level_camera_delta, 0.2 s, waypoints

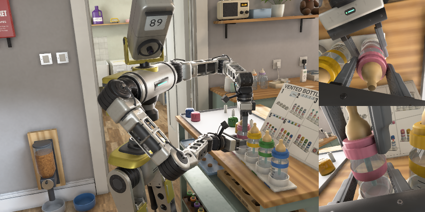R 343 528 1194, 89 14 43, 44 0 -90, 56. L 341 468 1194, 0 100 0, 14 0 99, 56. Base. Camera 598, -2 28 96, 100 6 0

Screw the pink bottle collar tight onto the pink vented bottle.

R500500500500498500514 L499501500500502500514 B500500500
